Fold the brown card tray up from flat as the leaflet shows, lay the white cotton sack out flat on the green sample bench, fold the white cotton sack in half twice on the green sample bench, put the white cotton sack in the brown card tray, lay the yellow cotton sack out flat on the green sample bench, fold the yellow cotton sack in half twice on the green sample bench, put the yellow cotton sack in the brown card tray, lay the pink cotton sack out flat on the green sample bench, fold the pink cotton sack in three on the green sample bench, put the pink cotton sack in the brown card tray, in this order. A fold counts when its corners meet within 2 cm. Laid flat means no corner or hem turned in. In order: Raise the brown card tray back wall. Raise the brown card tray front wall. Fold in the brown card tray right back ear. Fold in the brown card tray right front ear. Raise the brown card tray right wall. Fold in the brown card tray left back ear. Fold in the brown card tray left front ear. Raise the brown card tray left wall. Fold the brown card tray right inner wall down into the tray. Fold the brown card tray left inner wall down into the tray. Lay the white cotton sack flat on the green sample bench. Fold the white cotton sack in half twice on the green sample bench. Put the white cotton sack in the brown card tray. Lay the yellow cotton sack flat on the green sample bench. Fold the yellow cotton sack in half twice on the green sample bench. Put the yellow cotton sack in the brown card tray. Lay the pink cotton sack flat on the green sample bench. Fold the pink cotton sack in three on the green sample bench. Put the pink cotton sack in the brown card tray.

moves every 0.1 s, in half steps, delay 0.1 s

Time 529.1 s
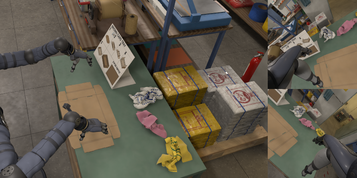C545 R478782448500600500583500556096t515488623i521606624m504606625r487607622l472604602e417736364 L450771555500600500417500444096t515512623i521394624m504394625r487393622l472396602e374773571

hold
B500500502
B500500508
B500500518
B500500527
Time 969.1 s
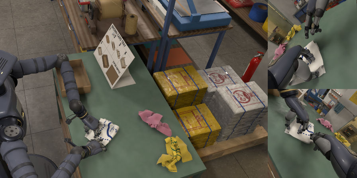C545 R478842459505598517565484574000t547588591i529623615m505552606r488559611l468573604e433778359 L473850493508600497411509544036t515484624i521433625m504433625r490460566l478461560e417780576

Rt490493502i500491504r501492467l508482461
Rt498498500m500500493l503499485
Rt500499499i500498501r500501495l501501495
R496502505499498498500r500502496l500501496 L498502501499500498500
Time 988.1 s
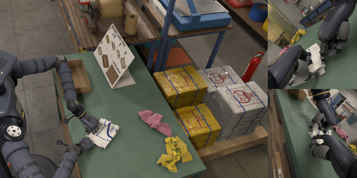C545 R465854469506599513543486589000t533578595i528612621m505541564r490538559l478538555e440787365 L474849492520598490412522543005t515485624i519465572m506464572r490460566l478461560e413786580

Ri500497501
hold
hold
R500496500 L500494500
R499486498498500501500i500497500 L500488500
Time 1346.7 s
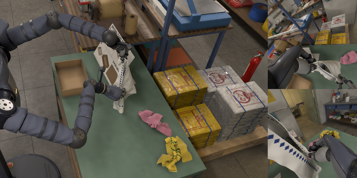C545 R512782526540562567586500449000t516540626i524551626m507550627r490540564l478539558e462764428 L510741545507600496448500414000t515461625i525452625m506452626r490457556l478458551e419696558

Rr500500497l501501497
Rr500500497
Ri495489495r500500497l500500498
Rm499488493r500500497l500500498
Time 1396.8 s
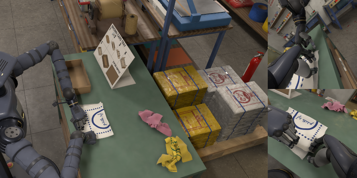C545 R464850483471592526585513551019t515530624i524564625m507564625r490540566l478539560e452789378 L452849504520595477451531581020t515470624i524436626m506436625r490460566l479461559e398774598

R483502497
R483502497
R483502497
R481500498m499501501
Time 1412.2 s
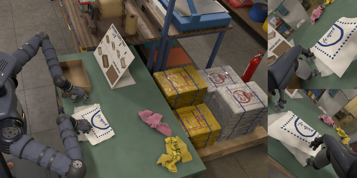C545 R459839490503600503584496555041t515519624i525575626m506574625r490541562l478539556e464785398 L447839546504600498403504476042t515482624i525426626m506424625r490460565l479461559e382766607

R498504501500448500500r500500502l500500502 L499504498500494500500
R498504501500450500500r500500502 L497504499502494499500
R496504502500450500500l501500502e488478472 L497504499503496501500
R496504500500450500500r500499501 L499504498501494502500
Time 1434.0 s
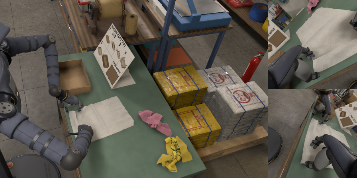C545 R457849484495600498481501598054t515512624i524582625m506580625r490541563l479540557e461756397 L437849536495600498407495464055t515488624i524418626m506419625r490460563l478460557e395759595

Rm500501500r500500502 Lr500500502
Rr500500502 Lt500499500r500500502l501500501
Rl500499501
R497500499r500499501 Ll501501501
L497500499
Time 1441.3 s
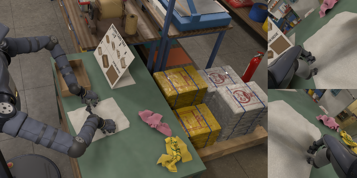C545 R496851502501600502585498553011t515526625i524551626m506554625r490540566l478539560e463765417 L467851551503600500412502453012t514473624i523447626m506445625r490460566l479461560e401758590

Rt500503500m500494500 Lt500495500i500505499m500504500
Rt500505499i499499500m500498499 Lt500495500m500504500
Rt501510498i499497499m499496498r500500499l501501499 Lt500495501m500504501
Rt501515496i499495498m499495497r500500497l501501497 Lt500494500
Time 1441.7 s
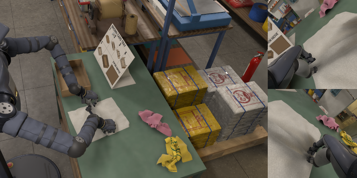C545 R496850502501600502585498553007t515528625i524548625m507550626r490540566l478539560e463765417 L467851551503600500412502453002t515469624i524453625m506450625r490460566l479461560e401758590

R502510499t502522494i498492497m499492496 Lt501495499m500501499
R502508499t502526491i496490495m499490494r500500497l501500497 L499510503t502486496i498505498m500506497r500500498l500499498
R502504499t502526491r500500497l500500498 L499506503t503478492i497509496m499509494r500500497l500500497
R502498499i497489495m499491495l500500498 L502498504t503474491i496511495m498511494
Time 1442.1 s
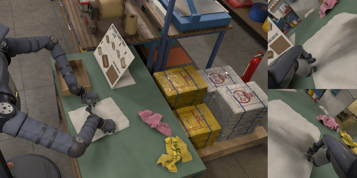C545 R496851502501600502585498553002t516531625i524546624m506549625r490540563l479540557e463765417 L467851551503600500412502453000t514467625i524453625m506452625r490460566l479461560e401758590

R502474499r500500497l500500498 L502474504r500500497l501500497
R502450499l501501498 L501450502r500500497
R502444499t502523491i494490495r500501497l501501498 L500446500t502475490m497511494l501499498e498464514
R500456500i494491496l500501498 L497456499r500500497l500500498
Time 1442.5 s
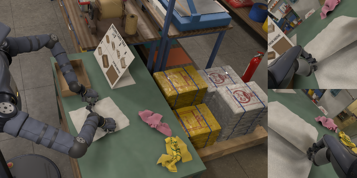C545 R496845502501600502585498553000t515536624i526546624m503546623r490540559l479540554e464762415 L468845551503600500412502453000t516465625i524452625m508453625r490460562l479461556e400755592

R500476500r500501498 L500476500l500500498
Rl500501498 Lr500499497l500500498
Ri496488494r500501499l500501499 L501500502l500499498
Rl500501499 Lm499510494r500499498
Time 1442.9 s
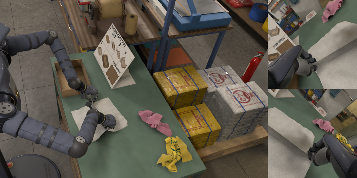C545 R496839502501600502585498553000t514536623i523548625m503546623r490541557l479541552e465759414 L467839551503600500412502453000t516465625i524452625m506454625r490460559l479460553e400751594

Rr499501499 Lr500499498l500499499
Rr499501499 Ll500499499
Ri496488495 Lr500499499
Lr500498499
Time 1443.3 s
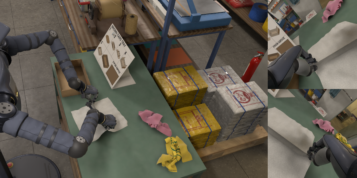C545 R496839502501600502585498553000t514537623i524548625m503546623r490542556l478542551e465759414 L467839551503600500412502453000t516465625i524452625m507454625r490459556l478459551e400751594

Rr500501500
hold
hold
R494498496 L494500496
R487498491 L487498491
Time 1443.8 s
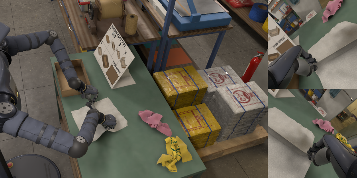C545 R496839502501600502585498553000t514536623i523548625m503546623r490543556l478542551e465759414 L467839551503600500412502453000t516465625i524452625m507454625r490457556l478459551e400751594

R478496487e499494485 L478496487
R474496484 L474496484
R478496487 L476496488
R484498490 L484496490
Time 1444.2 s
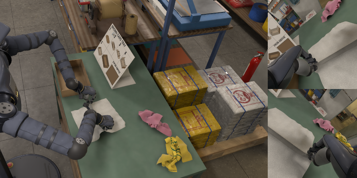C545 R492839499501600502585498553000t514536623i523548625m503546623r490543556l478542551e464758411 L463839549503600500412502453000t516465625i524452625m507454625r490457556l478459551e399752594

R491498496 L491498496
hold
hold
hold
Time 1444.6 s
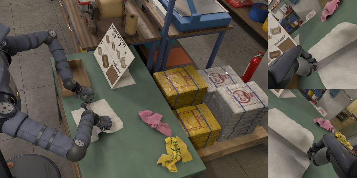C545 R489838498501600502585498553000t514536623i523548625m503546623r490543556l478542551e464759409 L461838547503600500412502453000t516465625i524452625m507454625r490457556l478459551e398752595

R488480495499502503500 L491480496499502503500
R477458489497504504500 L483456493497504504500e495468512
R465432484498506505500 L476430492496506505500e488452520
R454414481497508508500 L467414488496508506500e481442525
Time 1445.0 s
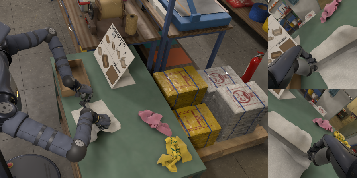C545 R486832496499600501586500551000t514536623i523548625m503546623r490543556l478542551e464756407 L459832546501600498411500455000t516465625i524452625m507454625r490457556l478459551e397749596

R450408476496508509500 L461408486496508509500e479438524
R444412474494508510500 L458410483495508512500
R436420472491508513500e503456485 L453420479494508514500
R432426467491508518500e502454486 L447426475493508517500
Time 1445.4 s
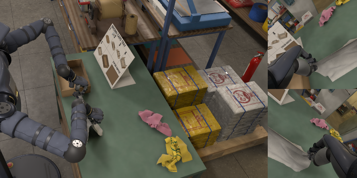C545 R474813491493600499589507545000t514536623i523548625m503546623r490543556l478542551e464748402 L450813543494600495409493460000t516465625i524452625m507454625r490457556l478459551e393736601

R429428467491508518500 L443430475493508517500
R426432466491508518500 L441432472491508518500
R419448465490506521500 L434448471490508521500
R415466465489504523500 L426466468492506524500e489474505
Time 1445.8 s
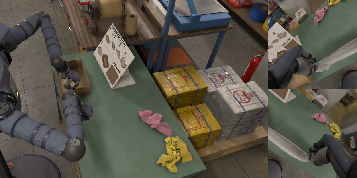C545 R458798484480598494590521539000t514536623i523547625m503546623r490543556l478542551e464739398 L437798537481598490408479466000t516465625i524452625m507454625r490457556l478459551e388727604

R410488465489502526500 L415490465491502527500e496486502
R410504465489500528500e499500498 L412506464489500528500e500498500
R424510469490500525500e499504498 L425510471489500523500
R444508479493500517500e500506500 L444506479493500517500
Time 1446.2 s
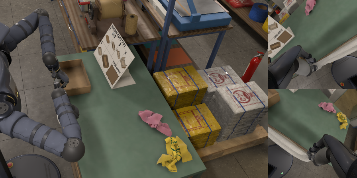C545 R438796476462592488585539536000t514536623i523547625m503546623r490543556l478542551e464738397 L418796530464592484413460470000t516465625i524452625m507454625r490457556l478459551e387724605

R469504489496500509500e500504504 L469506489497500511500
R489502497
hold
hold
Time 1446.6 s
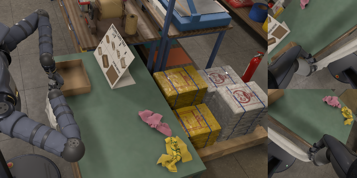C545 R432796474457589486582545535000t514536623i523547625m503546623r490543556l478542551e464738397 L412796527458589482416454471000t516465625i524452625m507454625r490457556l478459551e387725605

hold
hold
hold
hold
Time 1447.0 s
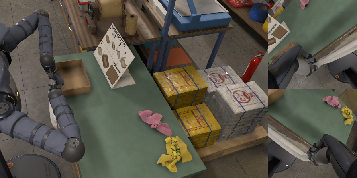C545 R432796474457589486582545535000t514536623i523547625m503546623r490543556l478542551e464738397 L412796527458589482416454471000t516465625i524452625m507454625r490457556l478459551e387725605

hold
hold
hold
hold
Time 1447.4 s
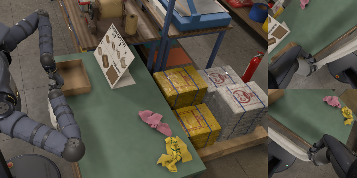C545 R433796474457589486582545535000t514536623i523547625m503546623r490543556l478542551e464738397 L412796527458589482416454471000t516465625i524452625m507454625r490457556l478459551e387725605

hold
hold
hold
hold
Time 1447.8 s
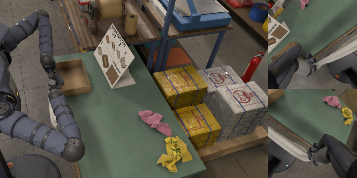C545 R433796474457589486582545535000t514536623i523547625m503546623r490543556l478542551e464738397 L412796527458589482416454471000t516465625i524452625m507454625r490457556l478459551e387725605

hold
hold
hold
hold
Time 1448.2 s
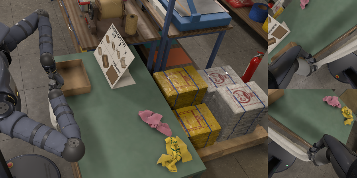C545 R433796474457589486582545535000t514536623i523547625m503546623r490543556l478542551e464738397 L412796527458589482416454471000t516465625i524452625m507454625r490457556l478459551e387725605

hold
hold
hold
hold
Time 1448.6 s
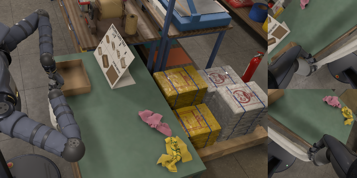C545 R433796474457589486582545535000t514536623i523547625m503546623r490543556l478542551e464738397 L412796527458589482416454471000t516465625i524452625m507454625r490457556l478459551e387725605

hold
hold
hold
hold
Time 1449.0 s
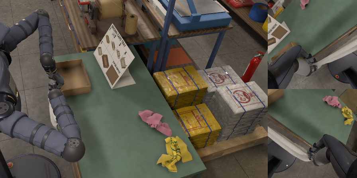C545 R433796474457589486582545535000t514536623i523547625m503546623r490543556l478542551e464738397 L412796527458589482416454471000t516465625i524452625m507454625r490457556l478459551e387725605

hold
hold
hold
hold
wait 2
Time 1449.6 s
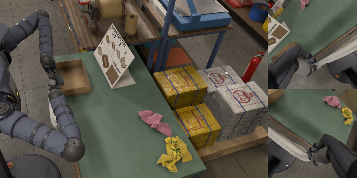C545 R433796474457589486582545535000t514536623i523547625m503546623r490543556l478542551e464738397 L412796527458589482416454471000t516465625i524452625m507454625r490457556l478459551e387725605

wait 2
R503518501499500503500 L502516499
R505538502 L505538502499500503500
R508560503499500503500 L508562503
R511576503500500504500 L510576506497500504500
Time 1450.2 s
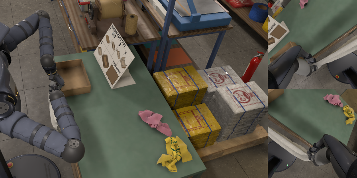C545 R433800474456589485582546534000t514536623i523547625m503546623r490543556l478542551e464741397 L412800527457589482416454471000t516465625i524452625m507454625r490457556l478459551e388727604

R512584505498500505500 L510582506497500504500
R514582506e496534506 L514580506499500503500
R528570511502500495500 L528570511503500496500
R544558516504500487500 L542558517505500488500e512526489
